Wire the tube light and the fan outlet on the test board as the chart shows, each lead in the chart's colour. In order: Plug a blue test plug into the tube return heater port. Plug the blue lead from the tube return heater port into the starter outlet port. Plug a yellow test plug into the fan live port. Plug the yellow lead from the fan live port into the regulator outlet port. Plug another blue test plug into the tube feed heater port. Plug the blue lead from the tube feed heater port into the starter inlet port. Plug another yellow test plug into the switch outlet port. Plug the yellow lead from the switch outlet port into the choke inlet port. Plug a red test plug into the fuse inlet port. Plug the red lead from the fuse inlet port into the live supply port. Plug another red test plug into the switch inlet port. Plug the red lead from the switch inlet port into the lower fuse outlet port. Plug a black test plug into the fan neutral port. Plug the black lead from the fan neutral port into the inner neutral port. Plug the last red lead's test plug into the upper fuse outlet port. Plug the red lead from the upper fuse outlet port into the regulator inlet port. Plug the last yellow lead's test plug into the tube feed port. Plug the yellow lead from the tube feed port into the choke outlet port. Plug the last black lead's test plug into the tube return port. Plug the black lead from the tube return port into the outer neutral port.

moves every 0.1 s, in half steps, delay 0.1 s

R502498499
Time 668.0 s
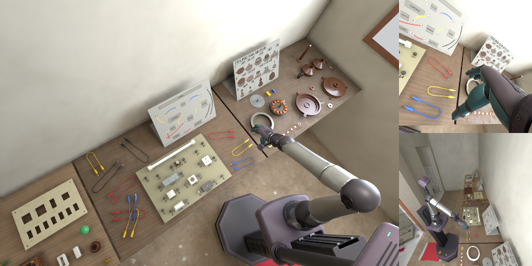C566 R598766361500600500469500595096t515488623i521606624m504606625r487607622l472604602e631657272

Rm500498500
Ri498500500m500481499r500489501l500498501
Ri496500500m500456485r500458494l502476507
Ri495500500m502444462r502436467l506446496
Rm502458456r503448447l507438468
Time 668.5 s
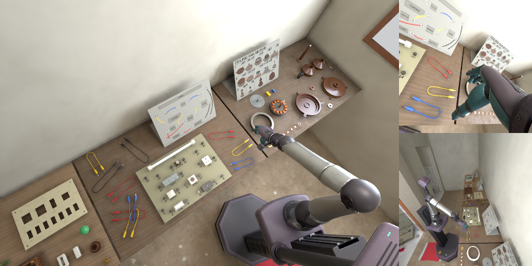C566 R598766361500600500469500595081t515488623i518606624m504562610r488564615l474579609e631657272

Ri498500500m502481468r502475456l504461454
Rl502488462
Rm500498493
Rt500501500i499499500m500500495r500501495l501500494
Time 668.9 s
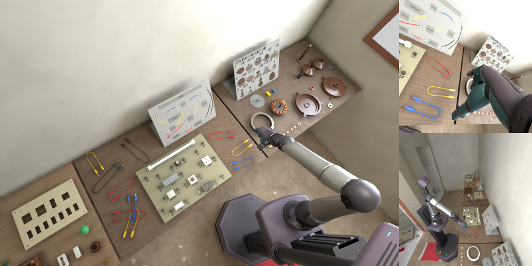C566 R598766361500600500469500595072t515488623i516605624m506543578r490539571l479539562e631657272

R500510496500500504500t500511501i499489501
R494524492498500510500t500512501l500500499
R492536486497500512500t500515501i500485501
R490540487495500513500t500513500i500487500
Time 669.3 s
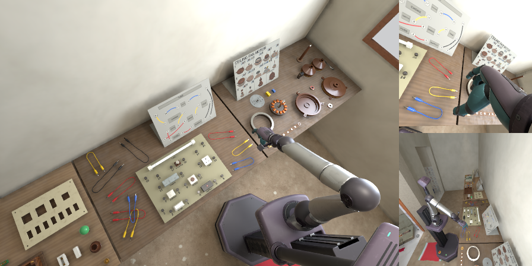C566 R597769360496600499469500595053t515500624i515593625m506544574r490540567l479539560e632657275

R490540487495500513500t500513500i500487500
R492538486495500513500t500513500i500488500
R492538486495502513500t500512500i500488500
R492540486496502515500t500510500i500488500
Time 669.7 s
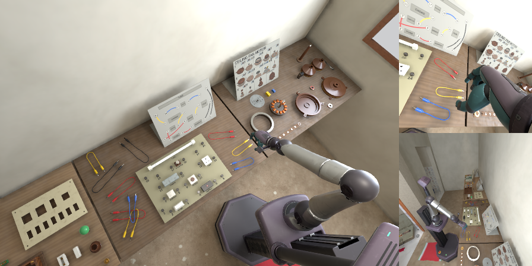C566 R595776358489599496469501595030t515516624i515577625m506544574r490540567l479539560e635658282

R487546486496502515500t500509500i500489500
R486548487496500517500t500508500i500495500
R483548486495500519500t500499500
R480560483495500524500t501510498i502487497m500500499r500500498l500500499
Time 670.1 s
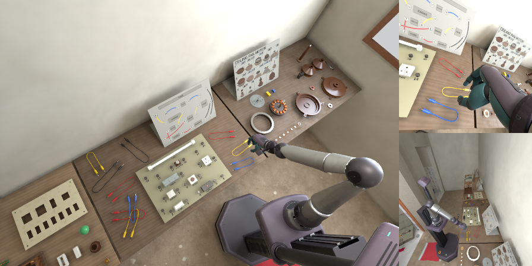C566 R592784356481598493469501595016t515525624i515568625m506544574r490540567l479539560e648662295

R475576478493500529500t500502500i500497500m501500500r500500499l501500500
R473590472490500533500t501514497i502487497m500500498r500500498l500500499
R472594471491502534500t499499501i499506501m500500501r500500501l500500501
R473596468491502534500i499505501e632686620
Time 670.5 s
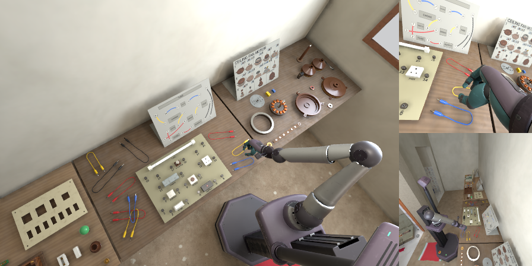C566 R588798352465593488469501595003t516533623i517558624m506543573r490540565l478539559e668681318

R473594468491502534500r500500501
R474590470490502533500
R476580473490502528500
R482564477494500522500
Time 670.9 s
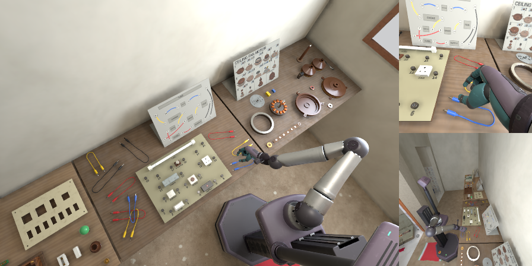C566 R583812347448584484470500596012t515528625i515566625m506544575r490540566l478539560e686713331

R486548482496500515500
R493530488498500510500
hold
hold
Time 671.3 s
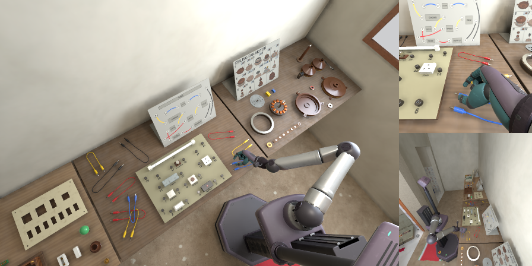C566 R580819345443580482470500596012t515528625i515566625m506544575r490540566l478539560e691727332

hold
hold
R500504500
R500510500
R499516498500498500500
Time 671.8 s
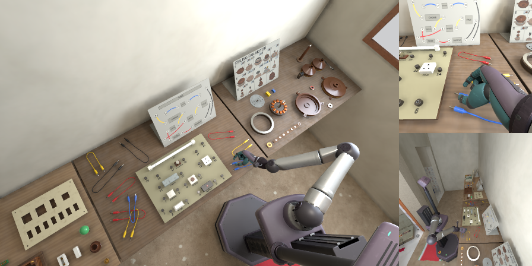C566 R580820345442580482470500596012t515528625i515566625m506544575r490540566l478539560e691728333

R500522496
R500524496500496500500
R500526496
R499522498
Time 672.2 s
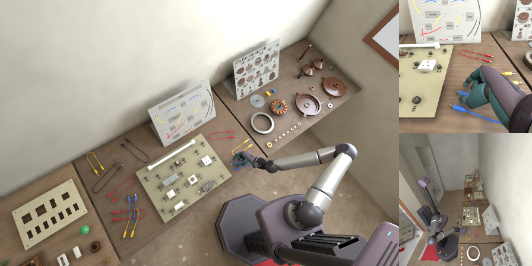C566 R580823345443580481469500595012t515528625i515566625m506544575r490540566l478539560e691732333

R499520498500498500500
R499514498
R499510498500498500500
R499506498
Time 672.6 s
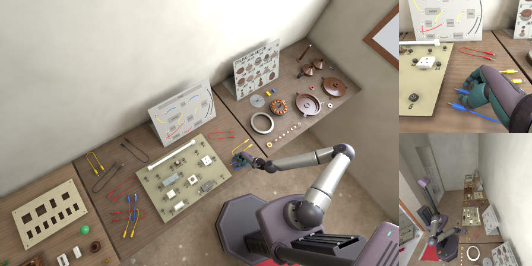C566 R580826345443580481468500595012t515528625i515566625m506544575r490540566l478539560e691734334

Rt500499500
hold
Rt499499500
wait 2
R499502498t499505500i500495500
R500502496
Ri500495500
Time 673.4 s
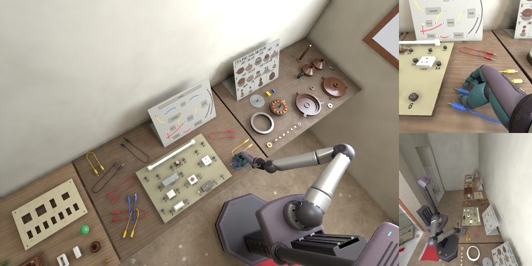C566 R580826345443580480468500595008t516530625i515563626m506544574r490540566l478539560e692735334

Rt499505500i500494500
Rt499505500i501494500
R499502498t499505500i501493500
Rt499505499i501492499
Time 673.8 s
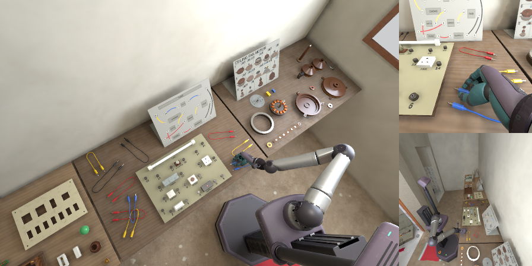C566 R580826345443580480468500595001t516535625i516558626m506544574r490540566l478539560e692735333

Rt499506498i501493498l501500499
Rt501519493i503481492m500500497r500500497l501500498
Rt503531486i506470484l501500497
Rt503535483i506467481m500500497r500500497
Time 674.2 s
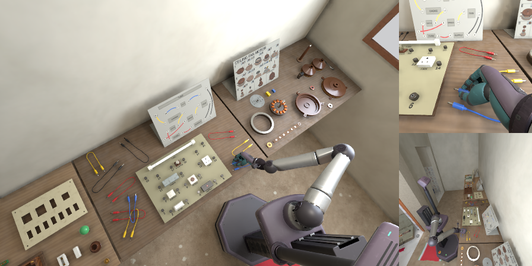C566 R580826345443580480468500595000t516536624i516555626m506544572r490540564l479539558e692735334

Ri507467481m500500497r500500497l501500497
Rt503534483m500500497r500500497
Rm500500497r500500497l501500498
R502498499m500500497r500500497l500500498
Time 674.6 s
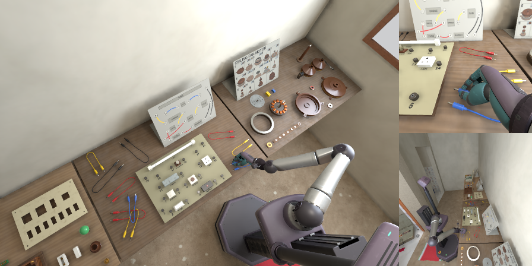C566 R580826345443580480468500595000t516537624i516555626m506544569r490540561l479539555e692735334

R502496499
R502490499m500500497r500501497l500500498
R499482498t503531485i506470484m500500497l500501498e503488497
R501478497t501522490i504480490m500500497r500501498
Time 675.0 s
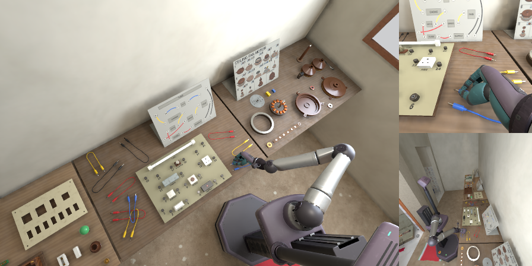C566 R580825345443580480468500595000t517542623i517549624m506544566r490541558l479540553e692733333

R497472497t501518492i503483491m500501498r500501499
R494464496t501514494i503486493m500501498l500501499
R490458498t499500502i500501502m500499510r500499509l500499508
R501500497m500499511
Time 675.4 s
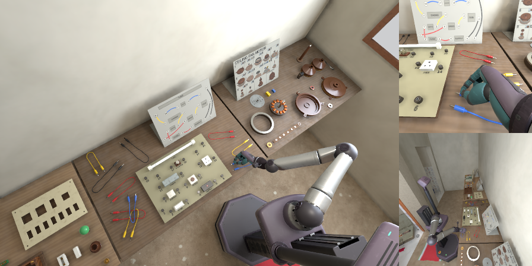C566 R579820345443580480468500595000t516541623i517551624m506544565r490541559l478540553e691728333

Rt499501501i500500501
Rt500506498i501493498m500501502r500500502l500500501
Rt501515494i502484494m500500497r500500498l500500498
Rt502522490i504477489r500500497l501500497
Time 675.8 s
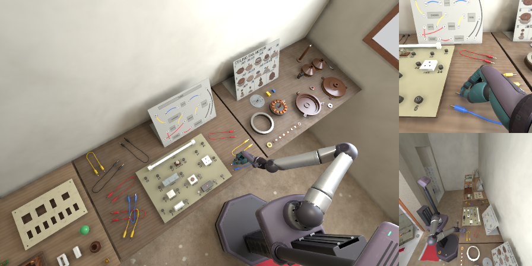C566 R580822345443580480468500595000t515541624i517551625m506544573r490540566l478539559e691730333

Rt503523490i505477489m500500497r500500497
Rt504529486i506472485m500500497r500500497l501501497
Rt504528487i505474486l500500498
Rt503519492i503485493
Rt502493502i499514503m500500501r500500501
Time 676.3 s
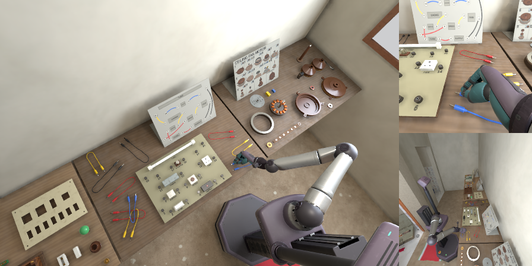C566 R580822345443580480468500595000t513543624i517550625m506544569r491540561l479539555e691730333

Rt500466503i497541502m500500504r500500502l500500502
Rt501453502i498547500m500500505r500501504l500500503
Rt502458500i500536498m500500502l500500503
Rt502474497i501520496m500500502r500500502
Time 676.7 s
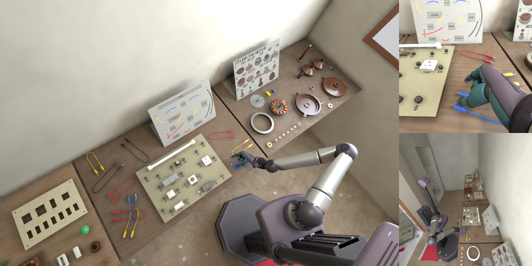C566 R580822345443580480468500595052t514502627i514595627m506543573r491540565l479539558e691730333

Rt501485496i501510497r499500501l500500502
Rt500492498
Rr500500501
Rt500509501i500493501
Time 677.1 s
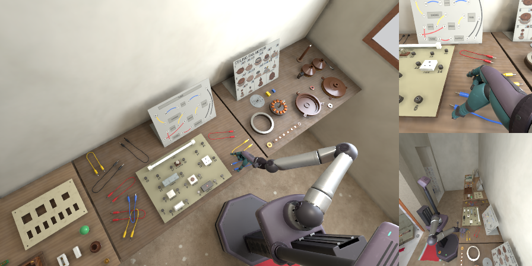C566 R580822345443580480468500595070t515488623i515603625m506543574r490540566l479539560e691730333

Rt500513501i500488501
Rt500514500
Rt500510496
Rt500510490i500494491
